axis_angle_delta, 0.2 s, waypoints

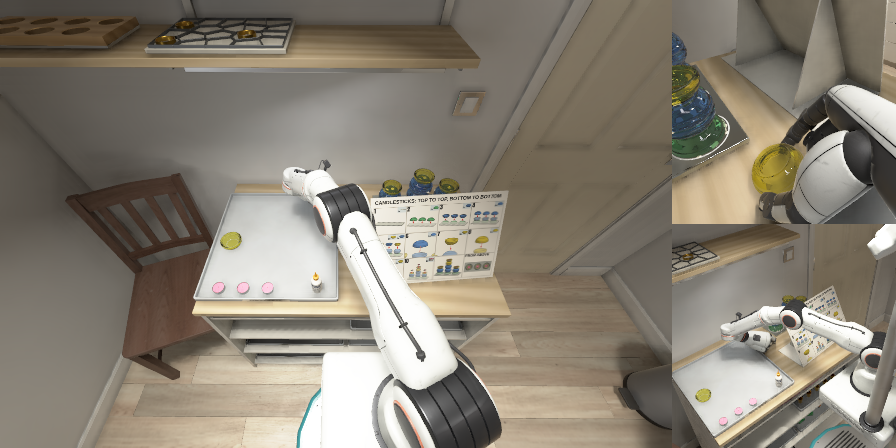R 710 78 23, 38 -45 -81, -77 -64 0, 40, tips 21 24 177, 22 108 178, 9 63 89, -15 61 79, -31 59 72. Base. Head 0 50. Camera 19 158 828, 64 0 -77, 0 -100 0

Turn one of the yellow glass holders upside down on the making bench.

position: -0.1 0.2 -0.3; rotation: 0.75 0.66 0.02 2.8; gripper: 2.5; thumb: 0.1 1.3 -0.1; index: 0.1 -1.3 -0.2; middle: 0.0 0.0 0.0; ring: 0.1 0.0 0.0; little: 0.0 0.0 0.0
base: 0.0 0.0 0.0
